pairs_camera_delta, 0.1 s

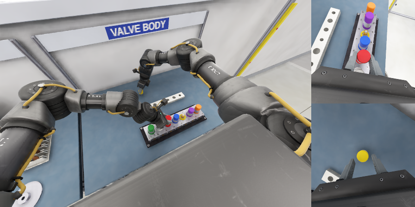R -109 -111 815, -26 51 82, 34 -75 57, 51. L 70 89 597, 59 24 77, 42 72 -54, 35. Base. Camera 652, 0 -60 -80

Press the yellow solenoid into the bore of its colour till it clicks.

R: position x=-8 y=+10 z=+18 rotation rx=-0.2 ry=+0.0 rz=+0.0 | L: position x=-6 y=+4 z=+4 rotation rx=+2.0 ry=+3.6 rz=-2.7 grip=-34 | base forward=+0 left=+0 turn_left=+0.0
